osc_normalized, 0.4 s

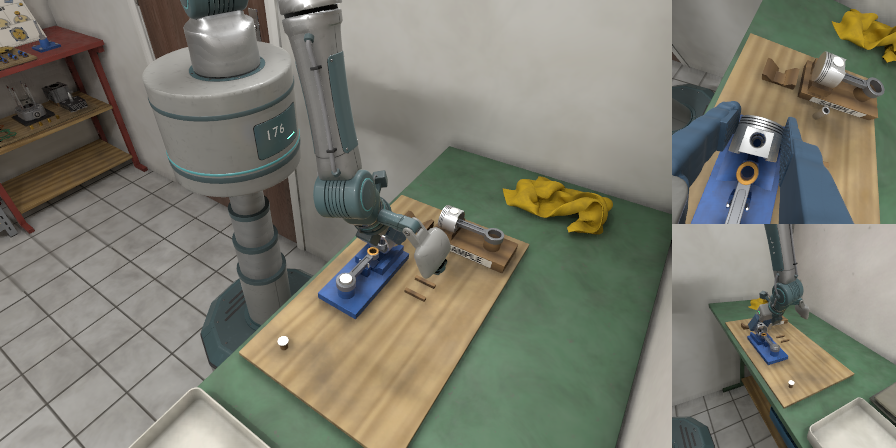R 526 -86 85, 8 62 -78, 100 -6 5, 51. Camera 802 -681 675, -44 62 -65, 83 55 -4

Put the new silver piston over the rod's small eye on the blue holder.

[-0.006, -0.004, -0.037, 0.000, 0.000, 0.001, 0.08]
